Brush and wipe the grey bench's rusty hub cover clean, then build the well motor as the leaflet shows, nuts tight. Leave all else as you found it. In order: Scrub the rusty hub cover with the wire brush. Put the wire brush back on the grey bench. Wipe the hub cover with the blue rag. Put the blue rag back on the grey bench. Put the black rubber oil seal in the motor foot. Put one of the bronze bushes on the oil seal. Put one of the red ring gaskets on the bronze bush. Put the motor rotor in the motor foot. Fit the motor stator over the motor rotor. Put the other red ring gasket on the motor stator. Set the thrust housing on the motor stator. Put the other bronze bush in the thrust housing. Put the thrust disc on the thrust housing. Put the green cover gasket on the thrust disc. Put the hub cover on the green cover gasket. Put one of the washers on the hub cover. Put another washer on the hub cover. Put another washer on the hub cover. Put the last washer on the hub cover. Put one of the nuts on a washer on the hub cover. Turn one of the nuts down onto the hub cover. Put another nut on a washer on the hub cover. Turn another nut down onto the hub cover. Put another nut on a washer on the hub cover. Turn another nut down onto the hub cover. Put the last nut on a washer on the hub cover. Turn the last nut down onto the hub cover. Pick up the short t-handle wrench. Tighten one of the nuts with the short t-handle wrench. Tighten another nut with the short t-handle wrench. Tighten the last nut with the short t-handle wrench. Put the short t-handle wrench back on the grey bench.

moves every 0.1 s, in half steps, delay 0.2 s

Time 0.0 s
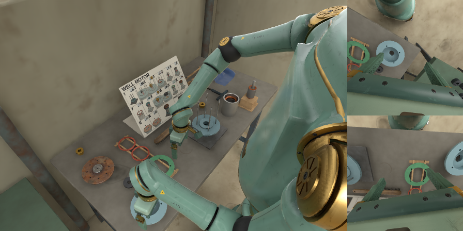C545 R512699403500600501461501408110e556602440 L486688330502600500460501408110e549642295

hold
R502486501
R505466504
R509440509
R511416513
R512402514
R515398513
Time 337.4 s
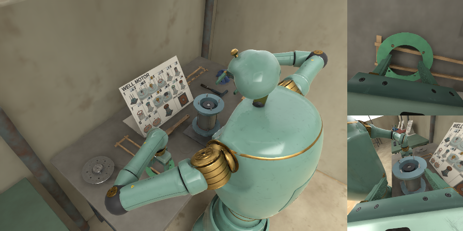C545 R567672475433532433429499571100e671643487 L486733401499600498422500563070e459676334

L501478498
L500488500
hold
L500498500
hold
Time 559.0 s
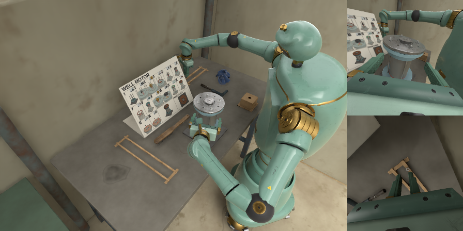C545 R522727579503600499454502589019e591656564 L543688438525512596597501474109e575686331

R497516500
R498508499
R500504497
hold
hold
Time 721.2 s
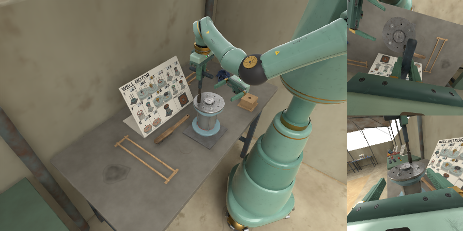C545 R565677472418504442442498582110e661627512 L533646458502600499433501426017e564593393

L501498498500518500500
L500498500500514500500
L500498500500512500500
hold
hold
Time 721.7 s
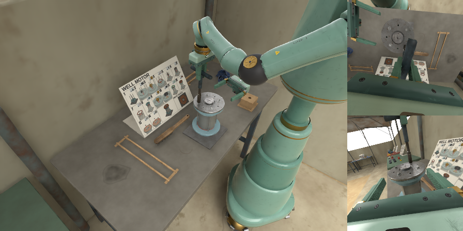C545 R565677472418504442442498582110e661627512 L533646458502600499424501435017e564593393

L500500500500512500500
L500500500500520500500
L500502500500530500500
L500502500500538500500e506508502
L500504500500546500500
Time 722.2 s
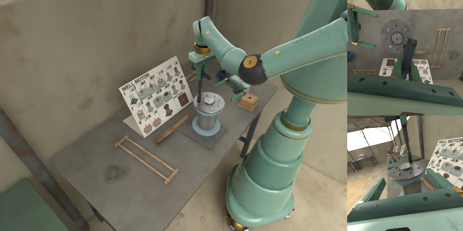C545 R565677472418504442442498582110e661627512 L533646458502600499416501445017e564593393

L500504500500552500500
L501504498502556501500
L501504498500556500500
L500504500500556500500
L500504500500556500500
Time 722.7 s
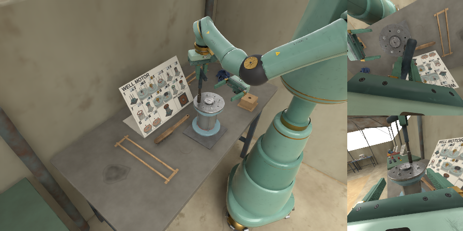C545 R565677472418504442442498582110e661627512 L533646458502600499401501484017e565594394

L500504500500558500500
L500504500500558500500
L501502498500558500500
L501502498500558500500
L500502500500560500500
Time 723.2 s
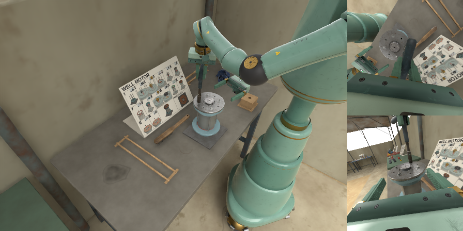C545 R565677472418504442442498582110e661627512 L533646458501600498405502530018e565594393

L500502500499560502500
L501502498499560502500
L501502498500560500500
L500502500500560500500
L500502500500560500500
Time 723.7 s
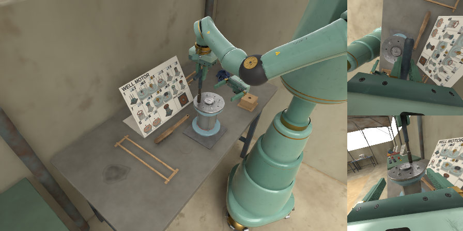C545 R565677472418504442442498582110e661627512 L533646458500600498428501570020e564594393

L500502500500562500500
L501502498500562500500
L501502498500562500500
L500502500500562500500
L500502500500562500500
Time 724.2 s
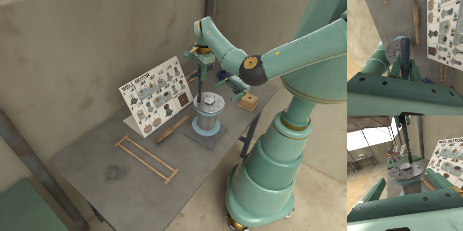C545 R565677472418504442442498582110e661627512 L533646458499600499468501595023e564593393

L500502500500562500500
L501502498500562500500
L501502498500564500500
L501502498500564500500
L501502498498564499500
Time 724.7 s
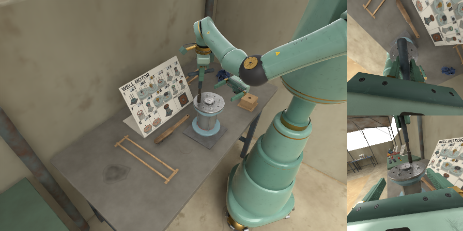C545 R565677472418504442442498582110e661627512 L533646458498600500513500599025e564593392

L500502500497558500500
L500502500499552502500
L500502500500544500500
L500502500500536500500
L502502501500526500500
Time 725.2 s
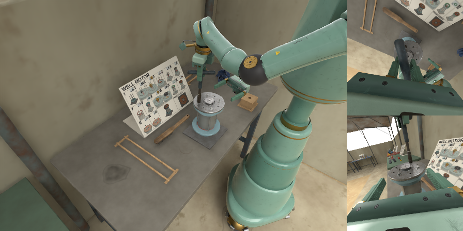C545 R565677472418504442442498582110e661627512 L533646458499600500550501587028e564593393

hold
hold
L503502500500520500500
L503502500500528500500
L501502498500540500500
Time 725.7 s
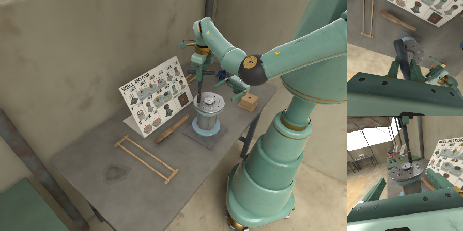C545 R565677472418504442442498582110e661627512 L533646459498600500556501583028e564593393

L501502498500548500500
L500502500500552500500
L500502500500550500500
L501502498500544500500
L501502498499536502500
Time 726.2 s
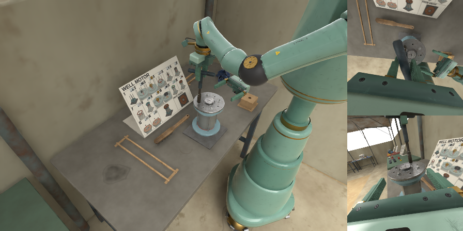C545 R565677472418504442442498582110e661627512 L533646459499600501577500564030e564593393

L501502498499528502500
hold
hold
L501502498500506500500
L501502498500496500500
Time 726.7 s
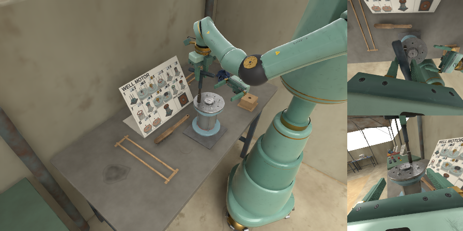C545 R565677472418504442442498582110e661627512 L533646459498600501584501555030e564593392

L501502498500484500500e506506502
L501502498498476499500e505506504
L501502498500472500500
L501502498500472500500
L500502500500472500500
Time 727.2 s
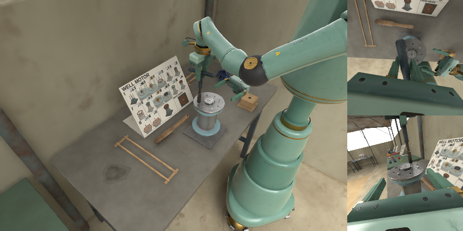C545 R565677472418504442442498582110e661627512 L533646458498600501572501570025e565594393

L500500500500472500500
L500500500500470500500
L500500500500472500500
L500500500500476500500
L501500498500482500500
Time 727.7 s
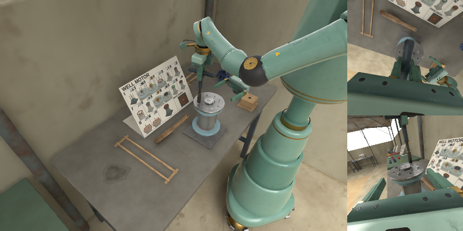C545 R565677472418504442442498582110e661627512 L533646459498600500549501587018e565594393

L501498498500490500500
L501492498
L502488501
L502484501
L502482501
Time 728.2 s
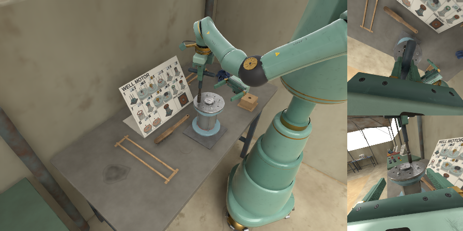C545 R565677472418504442442498582110e661627512 L533645458498600500541501591017e564593392

L501480498
L501482498
L500486500
L500490500
hold
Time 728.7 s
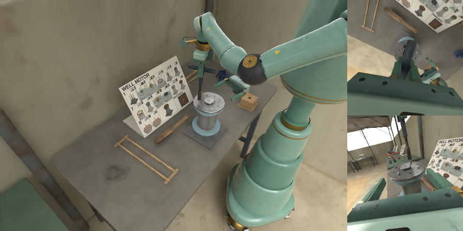C545 R565677472418504442442498582110e661627512 L533641458498600500541501591017e563592392

hold
hold
L502500501500488500500
L503500502500474500500
L505498506500460500500
L507496508500450500500
